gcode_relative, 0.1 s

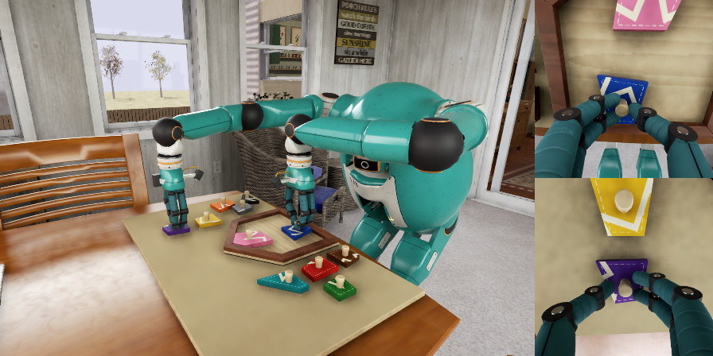R 702 -156 42, 1 0 -100, 1 100 0, 21, tips 0 -20 146, 12 18 147, -12 18 147. L 450 47 54, 0 1 -100, -1 -100 -1, 7, tips 0 13 146, 12 -12 147, -12 -11 148. Base. Camera 942 640 403, -53 -79 -29, -83 56 0

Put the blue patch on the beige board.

T1 G91 G1 X0.0 Y0.0 Z0.0 A0.0 B0.0 C0.0 S24.2
T2 G91 G1 X0.0 Y0.0 Z0.0 A0.0 B0.0 C0.0 S0.0
T2 M100 (thumb) 0.0 -2.0 -0.7
T2 M100 (index) 0.0 1.2 -0.8
T2 M100 (middle) 0.0 0.9 -0.6
